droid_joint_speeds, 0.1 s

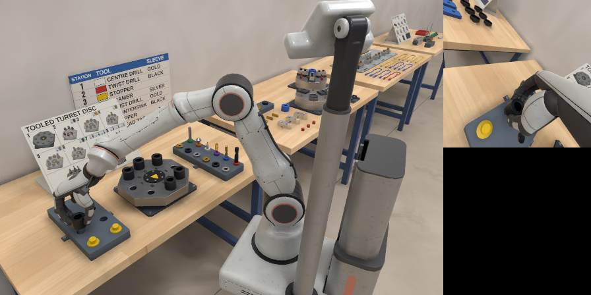R joints -21 20 103 -17 24 9, 671 241 85, 0 -1 -100, 97 26 0, 36, tips 22 38 176, 34 96 178, 9 96 177, -14 57 84, -30 58 76. Torso joints 449. Base. Camera -131 803 855, 39 -78 -50, -89 -45 1

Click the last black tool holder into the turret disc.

[0.10, -0.25, 0.08, 0.16, 0.18, -0.33, 0.84, 0.000, 0.000, 0.000, 0.000, 0.000, 0.000, 0.000, 0.000, 0.000, 0.000, 0.000, 0.000, -0.003, 0.005, -0.009, 0.000, 0.000, 0.000, 0.00]
